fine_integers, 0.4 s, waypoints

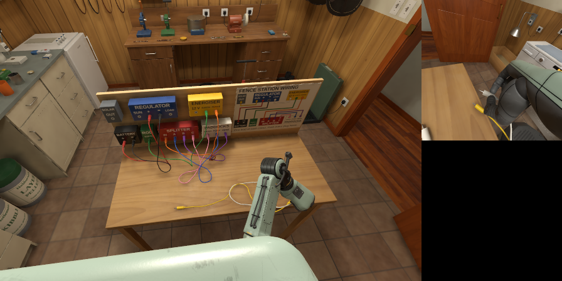R 447 384 84, 23 21 -95, 65 -76 -1, 0, tips 23 41 129, 25 67 131, 8 54 76, -14 52 68. Base. Head 83 48. Camera 39 78 847, 8 66 -74, 99 -12 0
44663,38370,8403,-28027,-10429,-4442,0,2289,4132,12856,2459,6652,13098,803,5371,7643,-1378,5150,6809,0,0,0,14516,8385

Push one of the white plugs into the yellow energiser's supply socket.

42955,38341,11911,-26500,-13442,-4223,0,2389,4927,12450,2560,5861,12684,803,5373,7551,-1378,5147,6712,0,0,-1,14513,8385
